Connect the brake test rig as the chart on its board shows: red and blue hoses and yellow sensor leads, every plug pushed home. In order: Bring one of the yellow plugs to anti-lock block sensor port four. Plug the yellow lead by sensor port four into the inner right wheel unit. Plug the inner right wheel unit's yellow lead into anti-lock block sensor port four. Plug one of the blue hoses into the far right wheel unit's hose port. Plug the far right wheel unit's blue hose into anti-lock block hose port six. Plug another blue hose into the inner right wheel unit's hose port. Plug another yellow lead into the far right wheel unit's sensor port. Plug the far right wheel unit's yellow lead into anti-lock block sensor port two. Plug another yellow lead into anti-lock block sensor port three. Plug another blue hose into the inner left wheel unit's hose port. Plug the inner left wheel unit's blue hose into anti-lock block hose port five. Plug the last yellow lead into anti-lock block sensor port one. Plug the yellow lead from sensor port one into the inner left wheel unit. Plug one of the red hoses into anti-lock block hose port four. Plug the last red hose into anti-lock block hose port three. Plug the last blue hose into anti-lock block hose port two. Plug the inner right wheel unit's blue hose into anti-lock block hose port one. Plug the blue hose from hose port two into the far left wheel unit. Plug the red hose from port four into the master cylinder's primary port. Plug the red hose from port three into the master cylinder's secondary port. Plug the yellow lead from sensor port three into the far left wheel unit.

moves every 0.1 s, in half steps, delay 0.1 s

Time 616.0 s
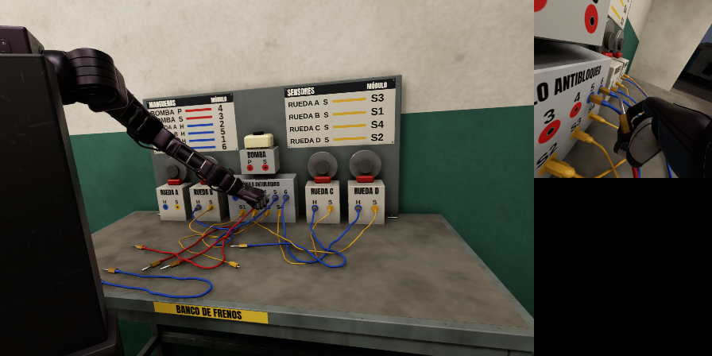C513 R491584500524591535594487470000t515535590i518541591m505538553r492536548l482534544e406506486

Rt501509495i500493495e487520490
Rt501510494i500492494e489518489
Re489520489
Ri502491493e488524486
Rm500500501e487528484
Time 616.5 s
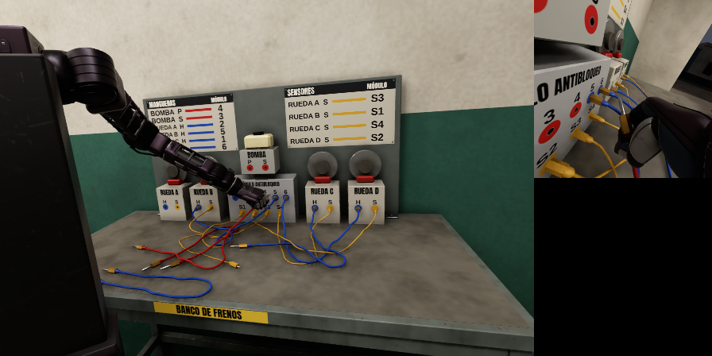C513 R491584500524591535594486470000t514535590i517541591m505538553r492536548l482534544e403511484

Re485534478
Re484544470
R499498498e482556460
Re485566448
Re492574437
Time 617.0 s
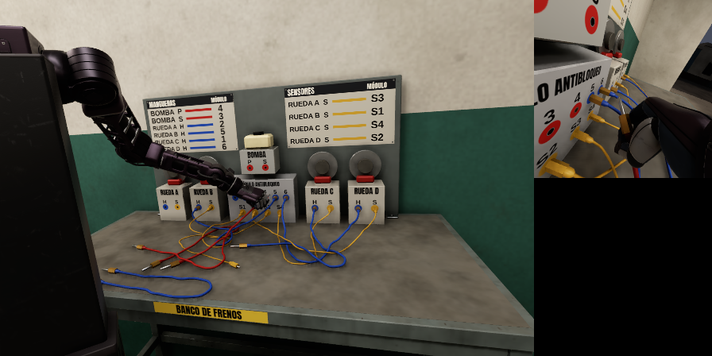C513 R491584500524591535594486470000t514535590i516541591m505538554r492536548l482534544e398521477

Re502576426
Re515574420
Re516554439
hold
hold
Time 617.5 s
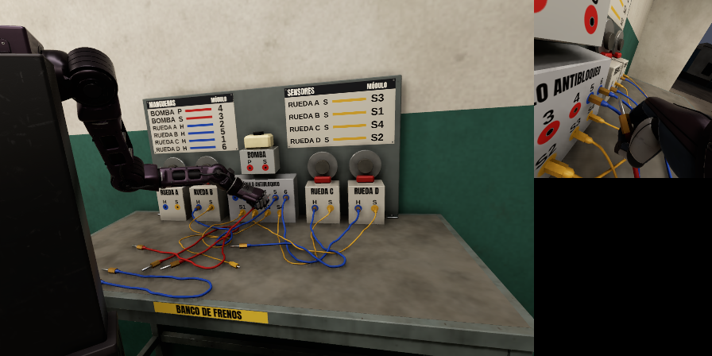C513 R491584499524591535594486470000t514535590i516541591m505538554r492536548l482534544e399538460

hold
hold
hold
hold
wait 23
R497498488501504502500
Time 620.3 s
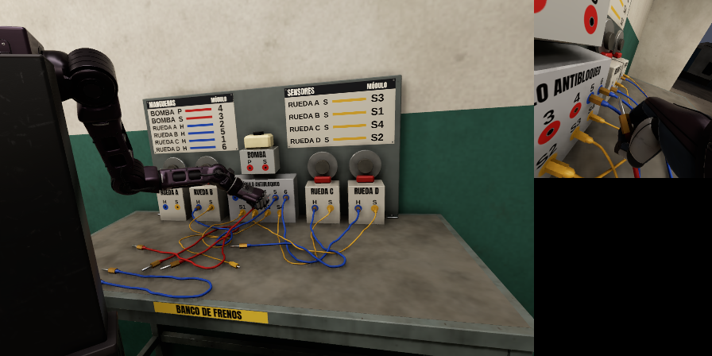C513 R491584500524590535594487470000t514535590i516541591m505538554r492536548l482534544e399539460

R495498476502508504500
R499498503500498500500
R501498513
hold
hold
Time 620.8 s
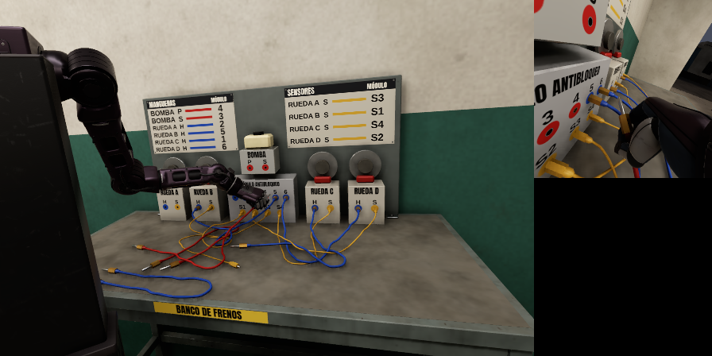C513 R491584499524591535594487470000t514535590i516541591m505538554r492536548l482534544e399539460

hold
hold
hold
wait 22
R497498488500504500500
R495500476501508502500
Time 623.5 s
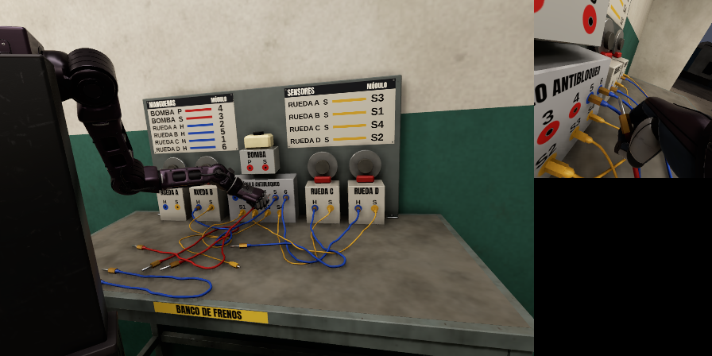C513 R491584499524591535594487470000t514535590i516541591m505538554r492536548l482534544e399539460

R491500463504514505500
R493498455505518507500
R491498456505520507500t503513491i503487490
R494500464505522507500m500500499
R494502470507524506500l500501499
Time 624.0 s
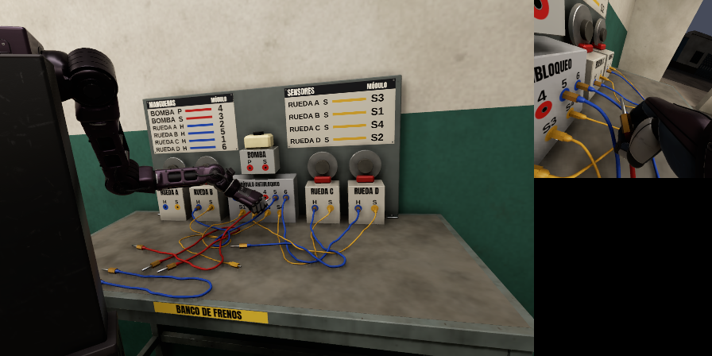C513 R489584490525590535590492457000t514535590i516541591m505538554r492536548l482534544e395538459

R495506472506526504500
R496508474506528504500
R498508475506528504500
R499510477506528504500
R497512477508528503500
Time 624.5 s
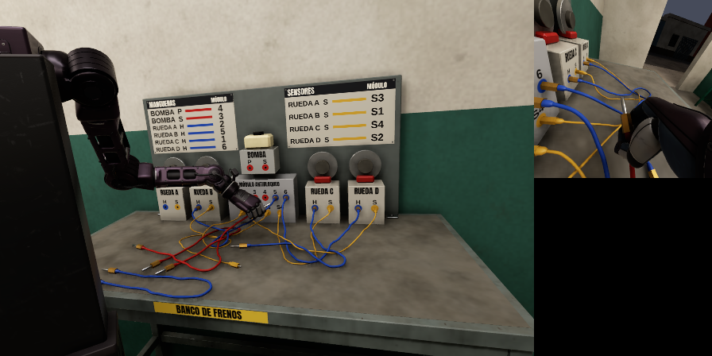C513 R489586484528590534579498439000t514535590i516541591m505538553r492536547l482535543e394536462

R498514479508526503500
R499514481506526504500
R500514485506526504500
R499516487506528504500
R500522489505528502500
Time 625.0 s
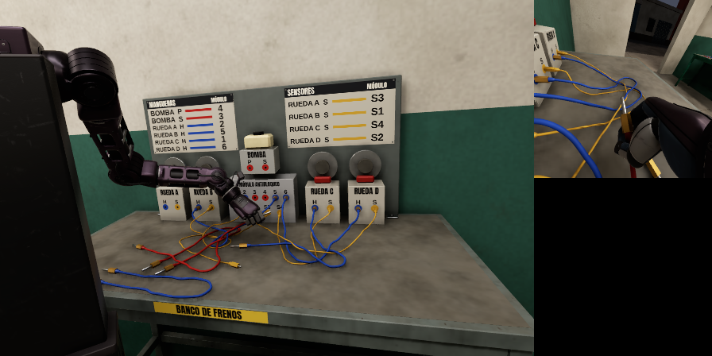C513 R489590479534588532561506421000t514535590i516541591m505538553r492536547l482535543e396534465

R500528489504528500500
R498534490506528500500
R498538490504526500500
R500534494504522500500t503511493i503488492
R501526497503516501500t502507496i502492495m500500499r500501499
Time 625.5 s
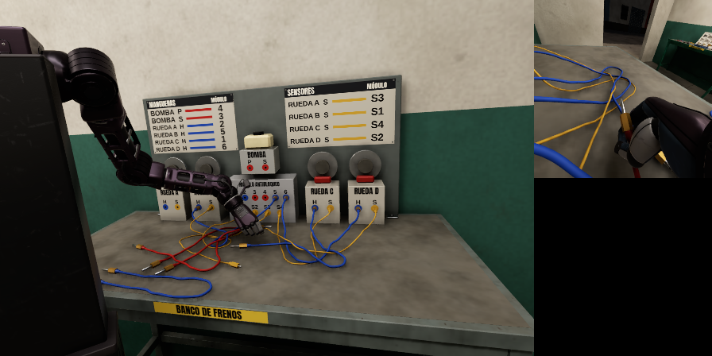C513 R489598477540588527540510409000t514535590i516541591m505538553r492536547l482535543e402534466

R499514498t502506497i502493496
R497504499500502500500t502507496i502493495
Rt502508495i502492494
Rt502510494i502490493
Rt503511493i503489492
